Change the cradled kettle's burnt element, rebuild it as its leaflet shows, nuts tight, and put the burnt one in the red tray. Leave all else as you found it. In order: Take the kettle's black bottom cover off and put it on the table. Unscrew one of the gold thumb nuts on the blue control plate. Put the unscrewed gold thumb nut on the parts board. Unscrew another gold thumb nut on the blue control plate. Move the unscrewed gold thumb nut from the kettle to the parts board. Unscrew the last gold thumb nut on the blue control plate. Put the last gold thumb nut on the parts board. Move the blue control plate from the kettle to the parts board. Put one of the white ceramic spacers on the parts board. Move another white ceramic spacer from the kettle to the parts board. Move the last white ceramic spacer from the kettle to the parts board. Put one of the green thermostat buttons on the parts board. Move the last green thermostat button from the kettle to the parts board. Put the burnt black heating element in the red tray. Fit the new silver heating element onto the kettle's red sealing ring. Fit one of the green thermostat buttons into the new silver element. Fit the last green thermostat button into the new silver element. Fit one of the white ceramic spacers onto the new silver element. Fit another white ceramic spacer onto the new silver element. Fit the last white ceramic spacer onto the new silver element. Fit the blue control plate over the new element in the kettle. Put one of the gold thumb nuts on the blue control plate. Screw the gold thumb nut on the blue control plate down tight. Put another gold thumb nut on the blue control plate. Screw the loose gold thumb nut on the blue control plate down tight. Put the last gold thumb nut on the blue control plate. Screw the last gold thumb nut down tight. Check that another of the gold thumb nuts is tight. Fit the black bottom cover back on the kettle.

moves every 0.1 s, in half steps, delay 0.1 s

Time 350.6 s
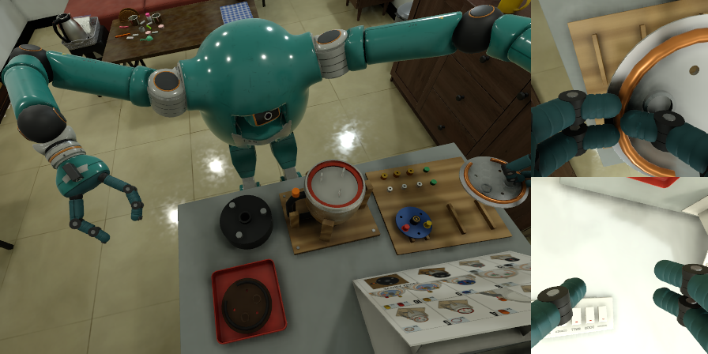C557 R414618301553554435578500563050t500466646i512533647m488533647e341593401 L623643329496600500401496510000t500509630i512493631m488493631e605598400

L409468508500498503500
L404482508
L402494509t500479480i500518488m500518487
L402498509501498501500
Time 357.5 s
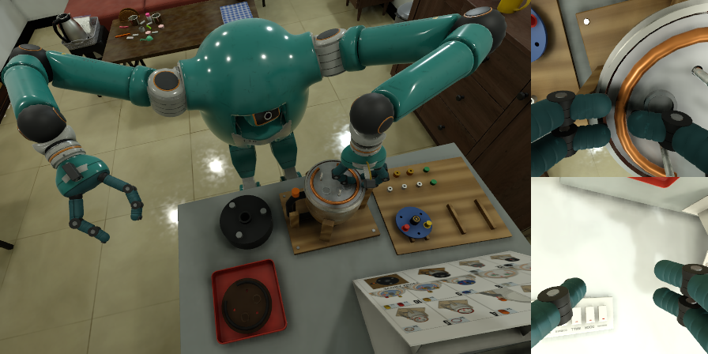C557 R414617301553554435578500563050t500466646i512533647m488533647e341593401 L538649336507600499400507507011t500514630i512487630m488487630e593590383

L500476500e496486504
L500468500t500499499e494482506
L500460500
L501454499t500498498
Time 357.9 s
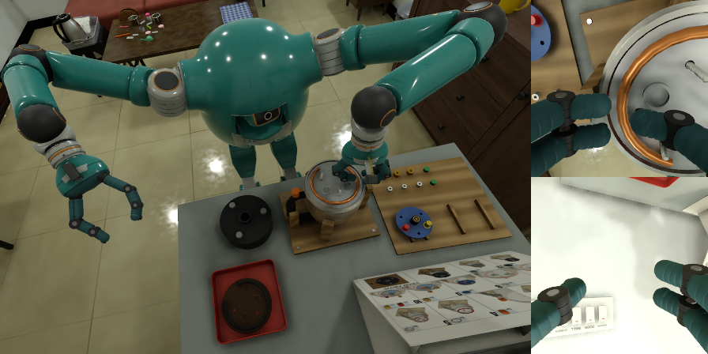C557 R414617301553554435578500563050t500466646i512533647m488533647e341593401 L538645336507600499400507507012t500516631i512487630m488487630e593588384

L499456499t500499499
L500472500
L500490500
hold
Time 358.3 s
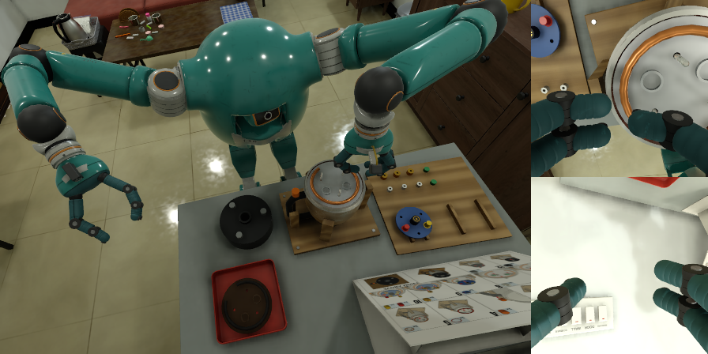C557 R414617301553554435578500563050t500466646i512533647m488533647e341593401 L538636336507600499400507507011t500514630i512487630m488487630e592585384

hold
Lt500502503i500498503m500498503
Lt500515512i500486512m500485512
Lt500534518i500464518m500463518
Lt500549513i500450513m500450513
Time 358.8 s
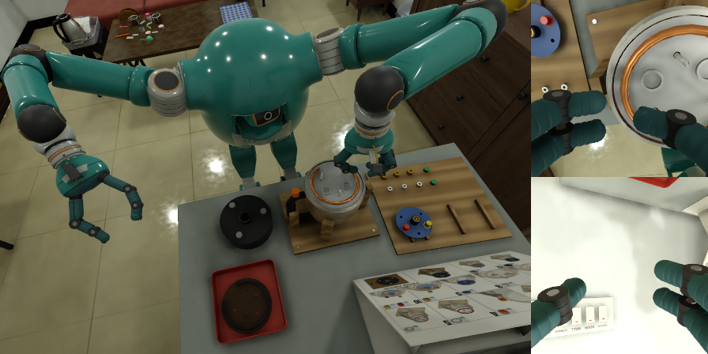C557 R414617301553554435578500563050t500466646i512533647m488533647e341593401 L538636336507600499400507507026t500522638i512479638m488479639e592585384

Lt500542505i500455504m500455504
Lt500529498
Lt500514497i500487497m500487497
Li500495499m500495499
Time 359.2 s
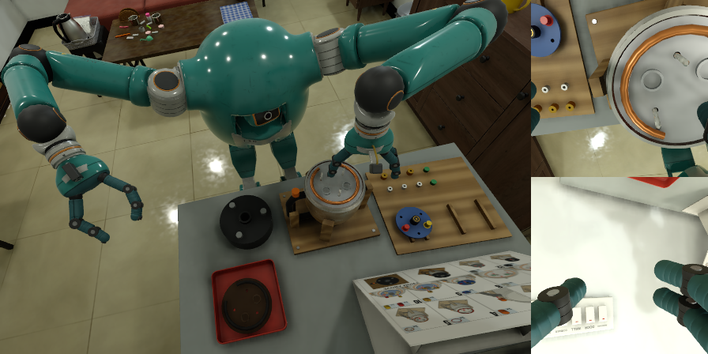C557 R414617301553554435578500563050t500466646i512533647m488533647e341593401 L538636336507600499400507507125t500571647i512429647m488429647e592585384

hold
hold
L524490507500514500500t500489500i500510500m500509500
L555482516501530501500t500487500i500512500m500513500
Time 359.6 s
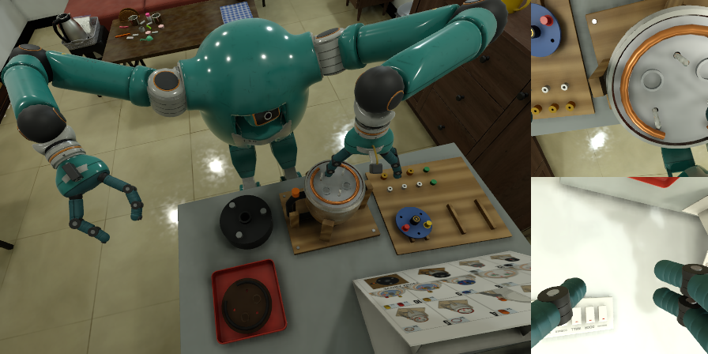C557 R414618301553554435578500563050t500466646i512533647m488533647e341593401 L540635337507600499401507511126t500572646i512428647m488428647e593585386

L589486528501536504500t500488500i500511500
L613492535501536504500t500492499i500511499m500510499
L624496538500534503500t500494500i500511500m500511500e549526601
L625498539501534501500t500495500i500511500m500512500
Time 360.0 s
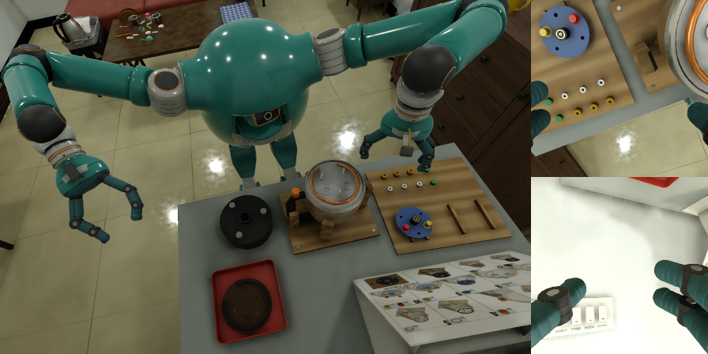C557 R414617301553554435578500563050t500466646i512533647m488533647e341593401 L563633344504600498407505537097t500558645i512444647m488443647e604591404

L625500539501536501500t500495500i500512500m500512500
L626504537503536503500t500494500i500512500m500512500
L623516537501536501500t500493500i500512500m500512500
L614536534503536500500t500492500i500512500m500512500
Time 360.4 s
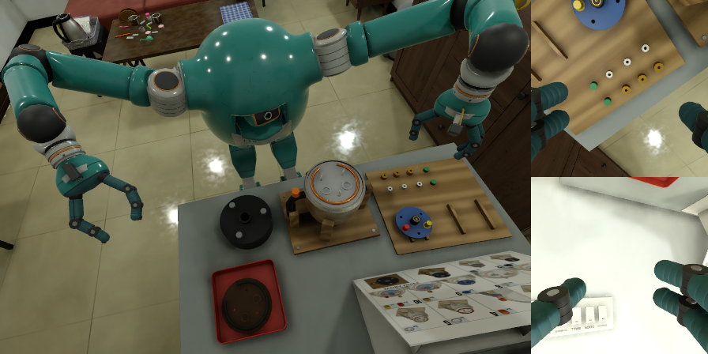C557 R414617301553554435578500563050t500466646i512533647m488533647e341593401 L590635352501600498420502560077t500552646i512458647m488458647e608597423

L592570528503536500500t500491500i500512500m500512500
L565602520501534501500t500491500i500512500m500512500
L537620512501532501500t500491500i500512500m500512500
L517628506501530501500t500489500i500512500m500512500
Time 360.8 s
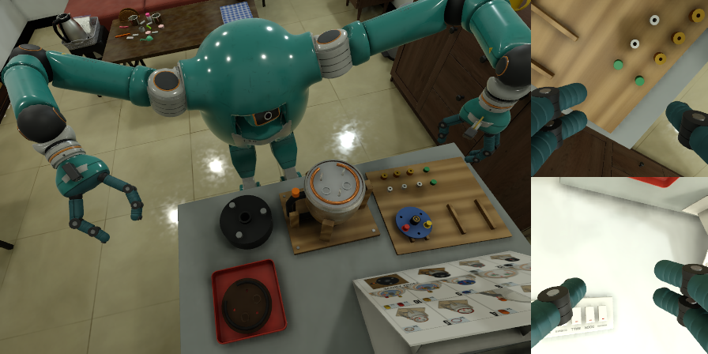C557 R414617301553554435578500563050t500466646i512533647m488533647e341593401 L605651357500600499435501576055t500542646i512470647m488470647e609600431

L503624503500518500500t500488500i500512500m500512500
L499614501t500488500i500505500m500505500
L499590501t500488500i500506500m500506500
L500562500t500488500
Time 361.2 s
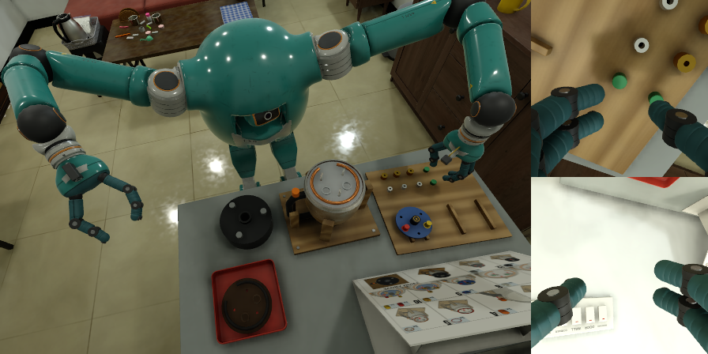C557 R414617301553554435578500563050t500466646i512533647m488533647e341593401 L606679357500600500444500583029t500527646i512481647m488481647e610602430

L500530500t500498499i500503499m500503499
L500510500t500497499i500505499m500505499
Lt500499500i500501500m500501500
Lt500494499i500502499m500502499
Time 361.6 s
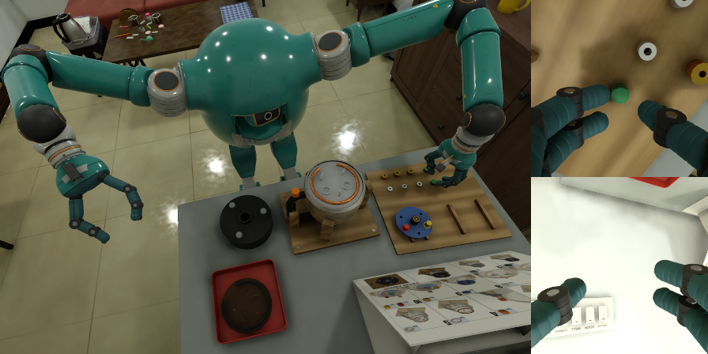C557 R414617301553554435578500563050t500466646i512533647m488533647e341593401 L606684357500600500444500583019t500522645i512486646m488485646e610603429

Li500502499m500502499
L500500500t500497500i500498500m500499500
L497512503500502500500t500500501i500499500m500500501
L494524506t500499500i500501500m500501500
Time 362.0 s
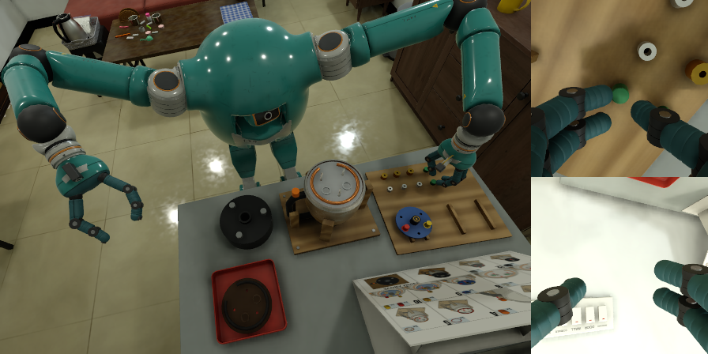C557 R414617301553554435578500563050t500466646i512533647m488533647e341593401 L606685358500600500444500583014t500517645i512486646m488486646e610603429

L496530504t500499500i500500501m500499500
L499528501t500499500i500498501m500498500
L500518500i500498501
hold
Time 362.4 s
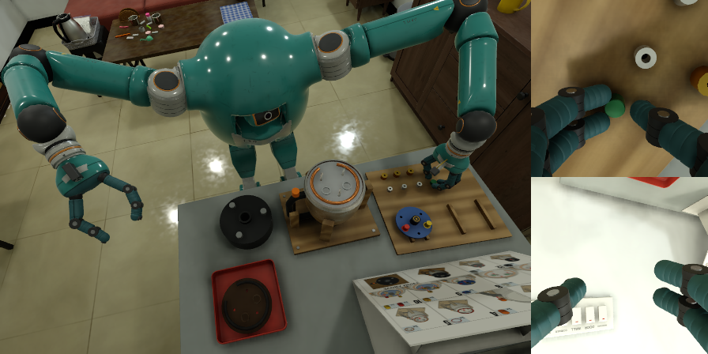C557 R414617301553554435578500563050t500466646i512533647m488533647e341593401 L605690358500600500445500583014t500517645i512485647m488485646e610603427

hold
Lt500497500i500504500m500503500
Lt500496500m500504500
Lt500498500i500501500m500501500
Lt500497499i500503499m500502499
Lt500497499i500503499m500502499
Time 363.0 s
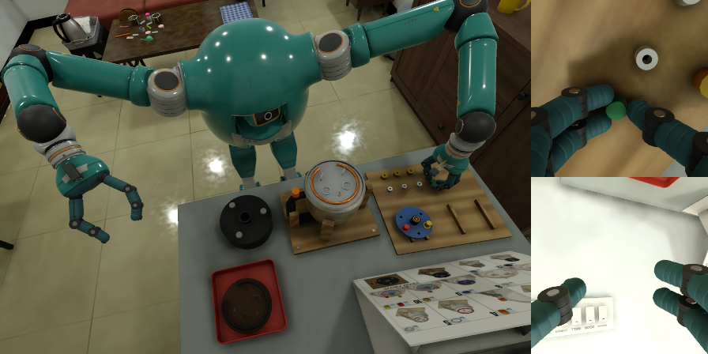C557 R414617301553554435578500563050t500466646i512533647m488533647e341593401 L605690358500600500445500583010t500514645i512487647m488487646e610603427

L500496500m500503499
L500492500t500497499
L500486500
L500482500
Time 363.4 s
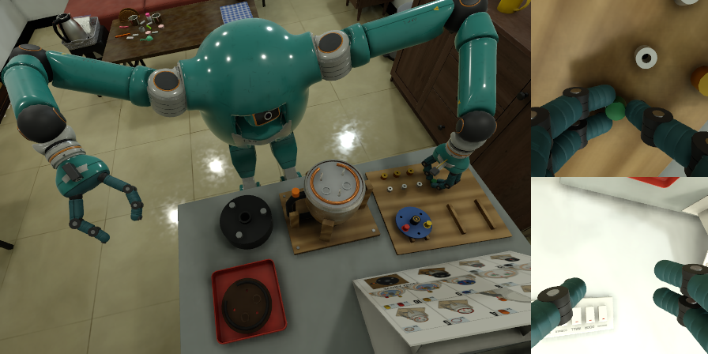C557 R414617301553554435578500563050t500466646i512533647m488533647e341593401 L605689358500600500445500583007t500513645i512489646m488488646e610603428

L500478500
L500478500t500499500
L500486500501500501500i500501500
L500494500
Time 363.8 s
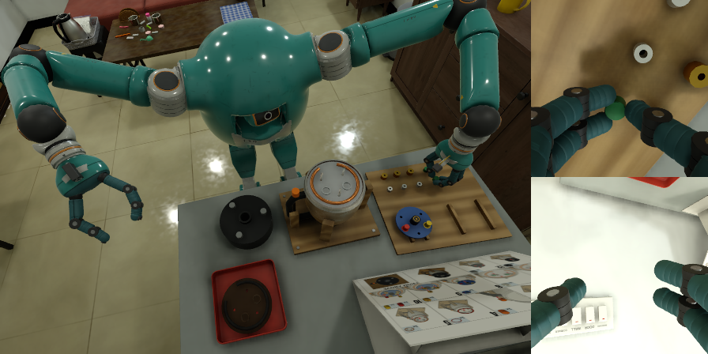C557 R414617301553554435578500563050t500466646i512533647m488533647e341593401 L605684358500600500445500583007t500513645i512489646m488488646e610603429

Lt500498499
hold
L500496500m500502500
L500474500
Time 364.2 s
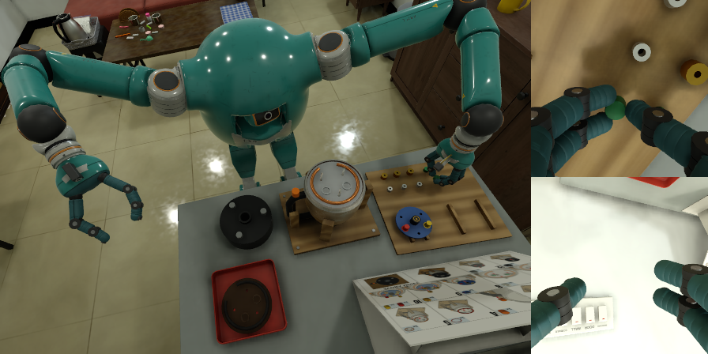C557 R414617301553554435578500563050t500466646i512533647m488533647e341593401 L605684358500600500445500583007t500513645i512489646m488488646e610603429

L500444500
L500412500
L500390497500502500500
L497378497500510500500
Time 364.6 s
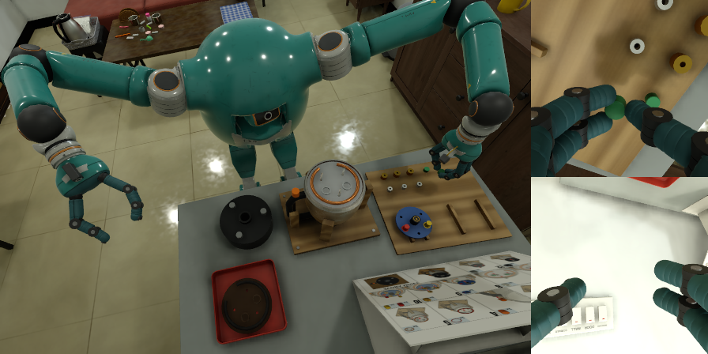C557 R414617301553554435578500563050t500466646i512533647m488533647e341593401 L605673358500600500445500583007t500513645i512489646m488488646e609601432

L490376496501518499500t500498499i500501499
L472382491501524499500t500497499i500502499m500503499
L451394484501528501500
L422420475501528501500
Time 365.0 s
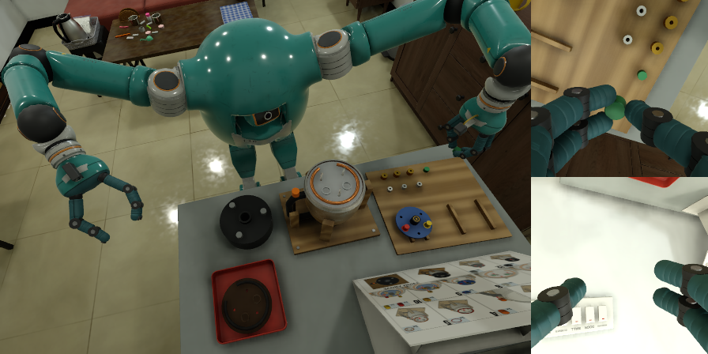C557 R414617301553554435578500563050t500466646i512533647m488533647e341593401 L602646357500600499455501589007t500512645i512489646m488488646e609600431

L400448469501528499500
L386476464501528499500e491482428
L380494463500528500500
L380500463499526501500
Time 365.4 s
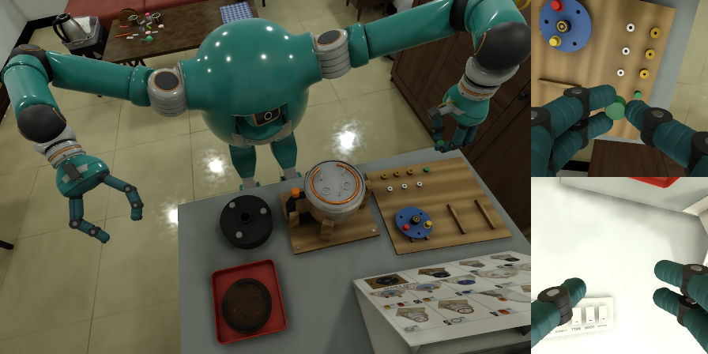C557 R414617301553554435578500563050t500466646i512533647m488533647e341593401 L582633351501600500475500597007t500512645i512489646m488488646e608597417

L380502463501526501500
L380502463501528501500
L380500463500528503500e457482408
L380500463499528501500e444478406
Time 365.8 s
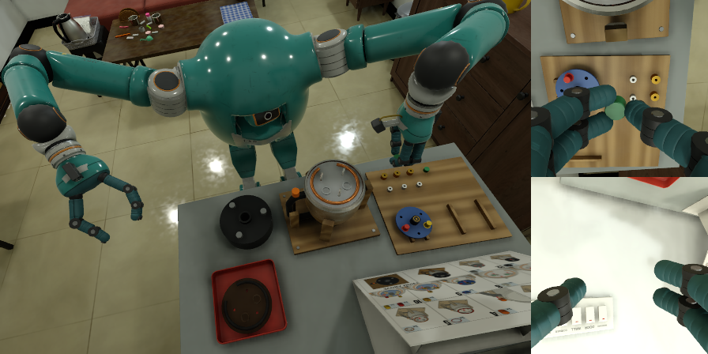C557 R414617301553554435578500563050t500466646i512533647m488533647e341593401 L556633343501600500496500600006t500512645i512489646m488488646e602593398

L380500463499528501500e437482407
L386504466499528501500e436492415
L400508469499526501500e437494427
L428514478500524500500e451500447
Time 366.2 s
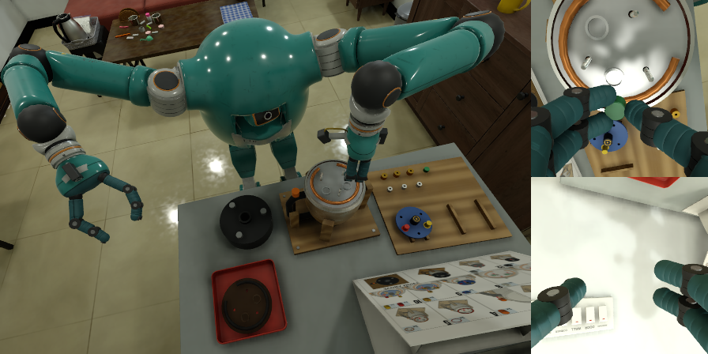C557 R414618301553554435578500563050t500466646i512533647m488533647e341593401 L530634335501600500517500599006t500512645i512489646m488488646e589590377

L453518487499522501500e472506469
L479516496500514503500e487508484
L496504499e499500499
L501500499e501500501
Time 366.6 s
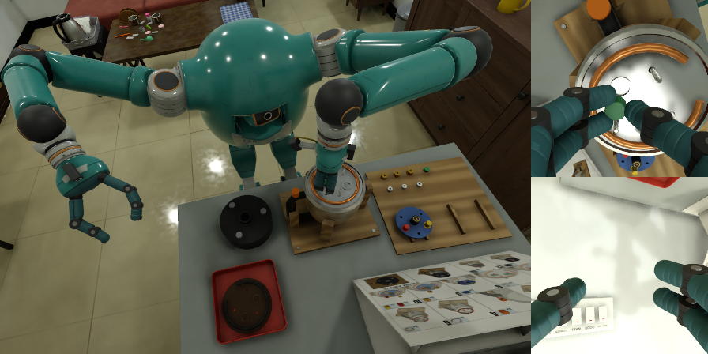C557 R414617301553554435578500563050t500466646i512533647m488533647e341593401 L518637331500600500532500595006t500512645i512489646m488488646e582590369

hold
L501502501
L500508506
L500516508
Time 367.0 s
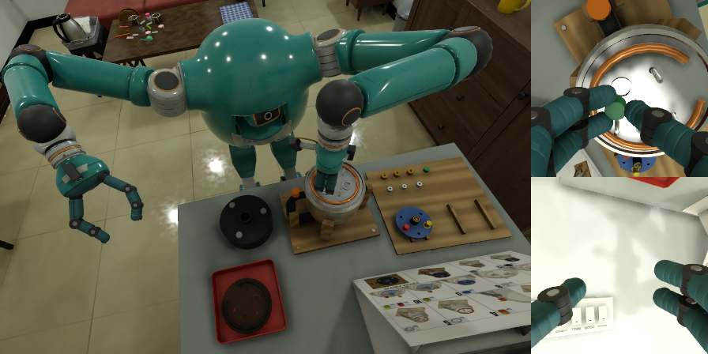C557 R414617301553554435578500563050t500466646i512533647m488533647e341593401 L518637331500600500532500595006t500512645i512489646m488488646e582590369

L500522506
L500526503
L500524500
L500520500
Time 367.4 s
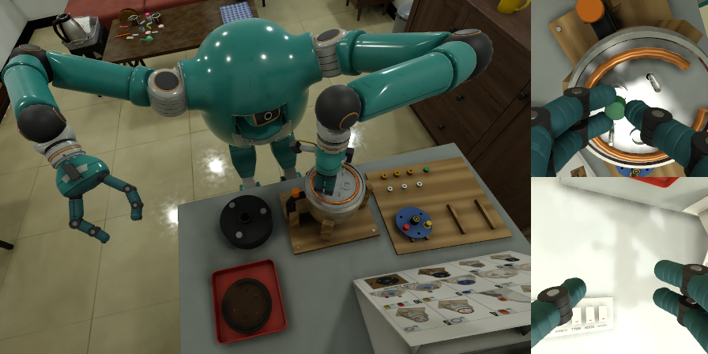C557 R414617301553554435578500563050t500466646i512533647m488533647e341593401 L518642333500600500532500595006t500512645i512489646m488488646e583593369

L500514500
L500510500
L501506499
L503504500
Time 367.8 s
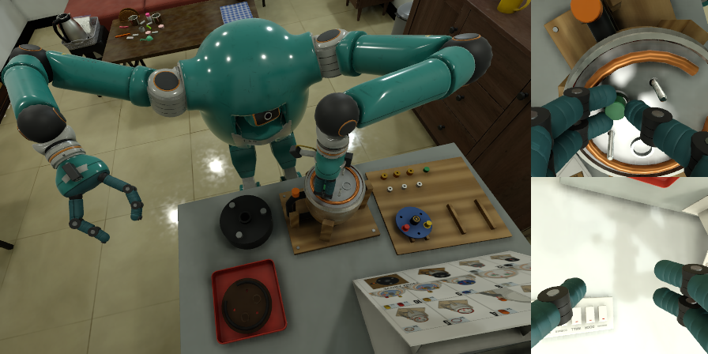C557 R414617301553554435578500563050t500466646i512533647m488533647e341593401 L518645332500600500532500595006t500512645i512489646m488488646e583594369

L503504500m500504499
L503504500
L501504499
L500506500
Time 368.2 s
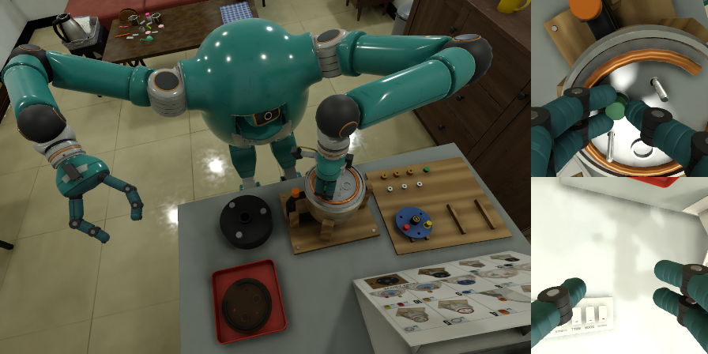C557 R414617301553554435578500563050t500466646i512533647m488533647e341593401 L519645332500600500532500595006t500512645i512490646m488489646e584594369

L500508500
hold
Li500500501m500502499
hold
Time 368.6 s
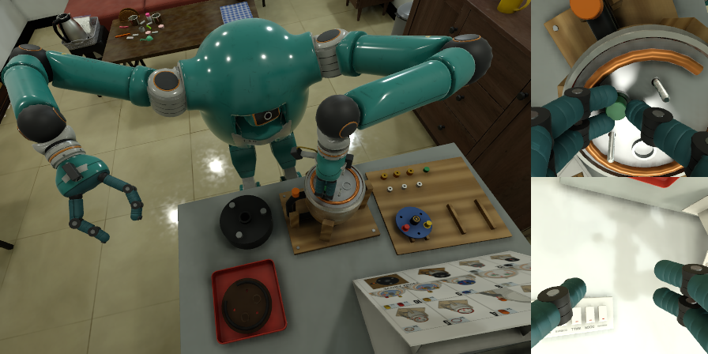C557 R414617301553554435578500563050t500466646i512533647m488533647e341593401 L519645332500600499532501595006t500513645i512490646m488489646e584594369

hold
hold
L501504501
hold
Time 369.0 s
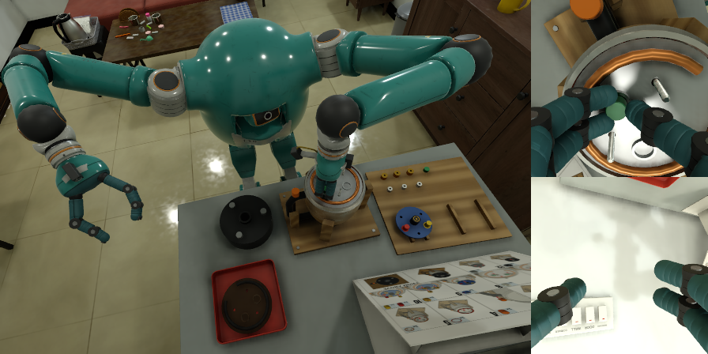C557 R414617301553554435578500563050t500466646i512533647m488533647e341593401 L519645332500600499532501595006t500513645i512490646m488489646e584594369

Lt500498499
Lt500499500m500501500
Lt500501500i500499500m500499500
Lt500502500i500498500m500498500
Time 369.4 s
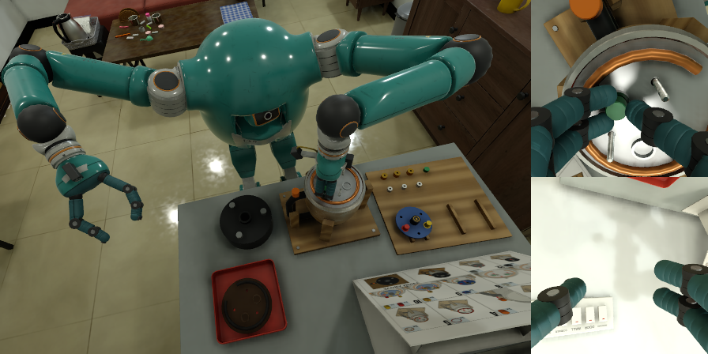C557 R414617301553554435578500563050t500466646i512533647m488533647e341593401 L519645332500600499532501595007t500513645i512490646m488488646e584594369

Lt500502500i500497500m500498500
Lm500498500
L500504500
L500502500m500498501
